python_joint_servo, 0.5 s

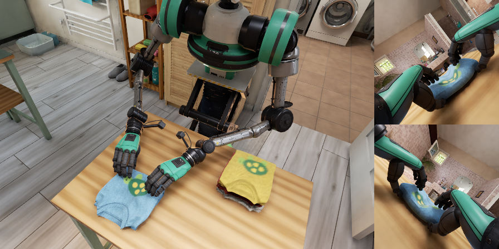R joints 17 32 -36 98 -13 -16 46, 576 -93 35, 59 25 -77, 71 30 64, 50, tips 15 14 124, 21 80 125, 4 79 125, -12 80 121, -28 82 109. L joints 22 21 -40 93 -20 -21 47, 585 16 35, 58 -25 -77, -71 30 -64, 51, tips 15 -14 124, 21 -79 126, 4 -80 125, -12 -80 122, -27 -82 109. Torso joints 245. Base. Camera 922 263 745, -65 -29 -70, -46 89 6
right.servo_j([0.302, 0.552, -0.620, 1.714, -0.224, -0.277, 0.802])
right.gripper.move(0.050)
right.move_thumb(0.015, 0.014, 0.124)
right.move_index(0.021, 0.080, 0.125)
right.move_middle(0.004, 0.079, 0.125)
right.move_ring(-0.012, 0.080, 0.121)
right.move_little(-0.028, 0.082, 0.109)
left.servo_j([0.381, 0.360, -0.704, 1.627, -0.350, -0.374, 0.816])
left.gripper.move(0.051)
left.move_thumb(0.015, -0.014, 0.124)
left.move_index(0.021, -0.079, 0.126)
left.move_middle(0.004, -0.080, 0.125)
left.move_ring(-0.012, -0.080, 0.122)
left.move_little(-0.027, -0.082, 0.109)
torso.move(0.245)
base.move(0.000, 0.000, 0.000)

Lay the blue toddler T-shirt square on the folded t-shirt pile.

right.servo_j([0.287, 0.546, -0.609, 1.707, -0.235, -0.262, 0.801])
right.gripper.move(0.036)
right.move_thumb(0.015, 0.022, 0.124)
right.move_index(0.021, 0.071, 0.125)
right.move_middle(0.004, 0.071, 0.125)
right.move_ring(-0.012, 0.071, 0.121)
right.move_little(-0.028, 0.074, 0.109)
left.servo_j([0.364, 0.356, -0.693, 1.617, -0.365, -0.355, 0.819])
left.gripper.move(0.036)
left.move_thumb(0.015, -0.022, 0.124)
left.move_index(0.021, -0.070, 0.126)
left.move_middle(0.004, -0.071, 0.125)
left.move_ring(-0.012, -0.072, 0.122)
left.move_little(-0.027, -0.074, 0.109)
